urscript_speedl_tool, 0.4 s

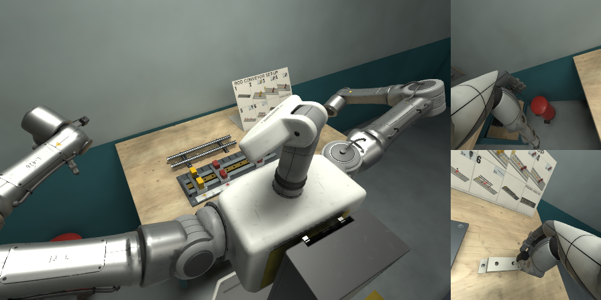R 478 734 1003, 0 100 0, -2 0 100, 16, tips 16 35 134, 25 68 135, 7 66 135, -11 43 71. L -529 516 517, 0 100 0, 88 0 -48, 104, tips 9 10 133, 25 -112 135, 7 -113 135, -11 -113 131. Base. Camera 815, 0 66 75, 100 1 0

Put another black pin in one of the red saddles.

speedl(in_tool([0.083, -0.043, -0.144, 0.00, 0.02, 0.17]), a=5) # right
rq_move(255) # right
set_thumb([0.001, 0.013, -0.003]) # right
set_index([-0.001, -0.008, -0.003]) # right
set_middle([-0.002, -0.007, -0.003]) # right
set_ring([0.000, 0.000, -0.009]) # right
speedl(in_tool([-0.001, 0.001, -0.001, 0.00, 0.00, 0.00]), a=5) # left
rq_move(0) # left
set_thumb([0.000, 0.000, 0.000]) # left
set_index([0.000, 0.000, 0.000]) # left
set_middle([0.000, 0.000, 0.000]) # left
set_ring([0.000, 0.000, 0.000]) # left
set_base([0.000, 0.000, 0.000])
